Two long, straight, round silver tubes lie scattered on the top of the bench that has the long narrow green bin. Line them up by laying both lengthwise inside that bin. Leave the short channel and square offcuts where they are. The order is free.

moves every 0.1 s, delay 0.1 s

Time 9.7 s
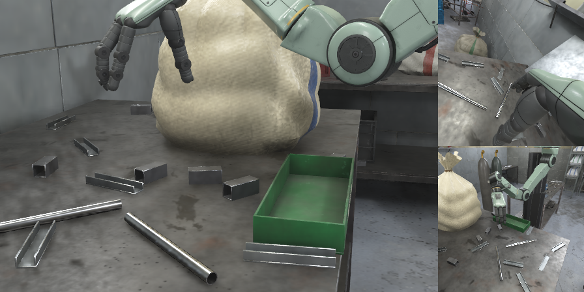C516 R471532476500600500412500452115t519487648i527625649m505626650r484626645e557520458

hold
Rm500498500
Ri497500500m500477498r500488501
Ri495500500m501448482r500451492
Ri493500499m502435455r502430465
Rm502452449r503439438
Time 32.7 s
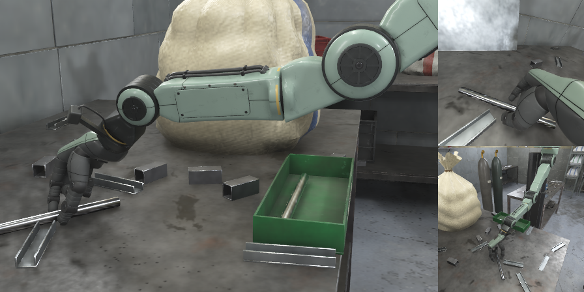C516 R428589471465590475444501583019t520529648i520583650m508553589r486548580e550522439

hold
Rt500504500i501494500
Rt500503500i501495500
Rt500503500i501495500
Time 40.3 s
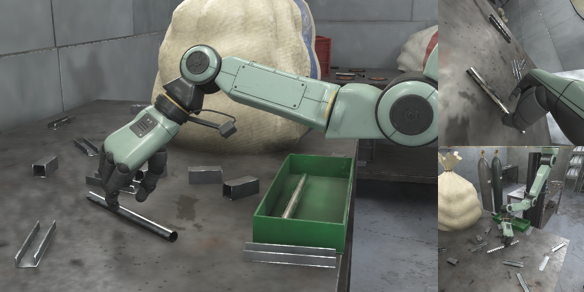C516 R460584470473591531428502431020t519529649i520584650m508552590r487549580e571540441

R501505501500498500500
R501506501500498500500
R501505501
R500505500
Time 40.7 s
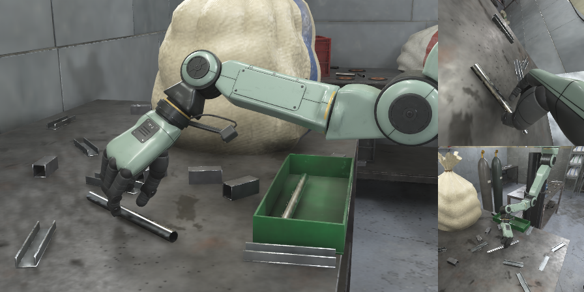C516 R460587471472591530429502429020t519529649i520584650m508552590r487549580e571539442

R500506499
R500506499
R500505500
R500505500
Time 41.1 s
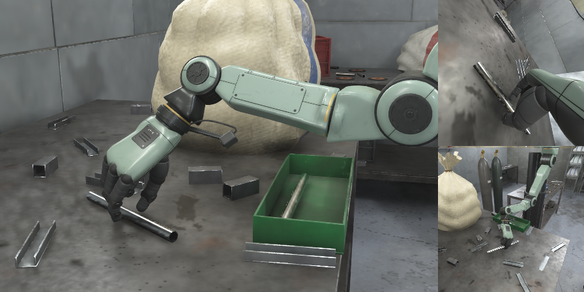C516 R460589471472591530429502429019t519529649i520583650m508552590r487549580e571539442

R500507500
R500500500
hold
hold
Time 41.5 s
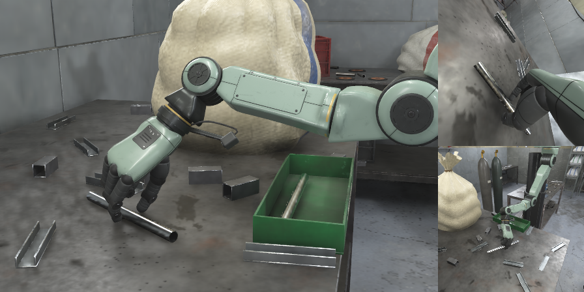C516 R460589471472591530429501429019t519529649i520583650m508552590r487549580e571540442

hold
hold
hold
Rt500501500i500499500
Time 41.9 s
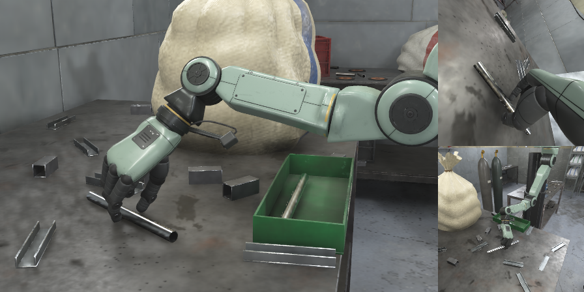C516 R460589471472591530429502429020t519529649i520584650m508552590r487549580e571539442

R500500500t500504500i500496500
Rt500505500i500496500
Ri500495500
Rt500504500i501495500
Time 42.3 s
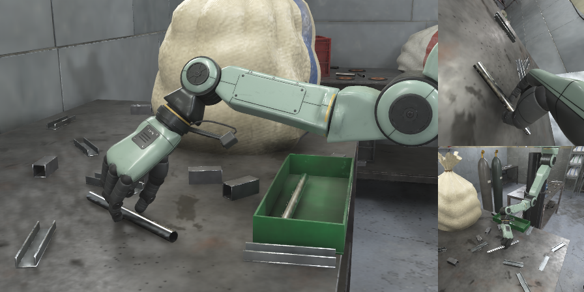C516 R460589471472591530429502429013t520534649i520580650m508552589r487549580e571539442

Rt500504500i501495500
Rt500504500i501495500
Rt500504500i501494500
Rt500504500i500500499
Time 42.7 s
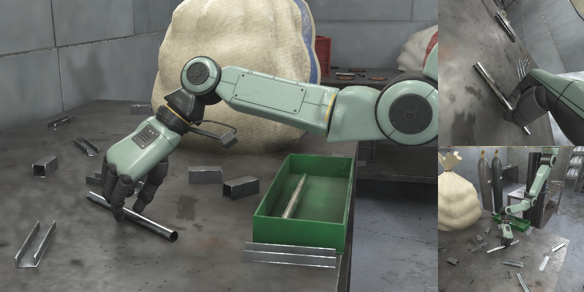C516 R460589470472591530429502429008t520538649i521577651m508552590r487549580e571539442

Rt500504500i500501500
Rt500501499i500496499
Rt500508497i501488497m500500498r500500498
Rt501514495i503480494m500500496r500500496
R500500500t501518494i503480493
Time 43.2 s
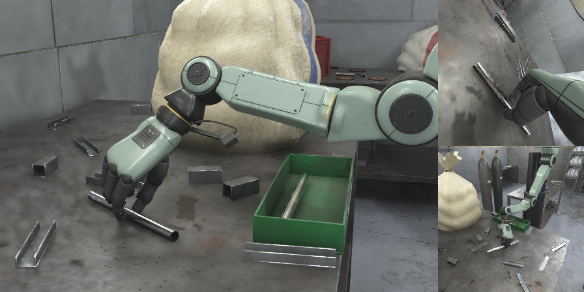C516 R460589471472591530429502429004t520540648i521574650m508552589r487549579e571539442

Rt501513496i502485496m500500496r500500496
Rt501512497i502488497m500500496r500500497
Rt501510497i502490497r500500497
Rt500508498i501492498m500500496r500501497
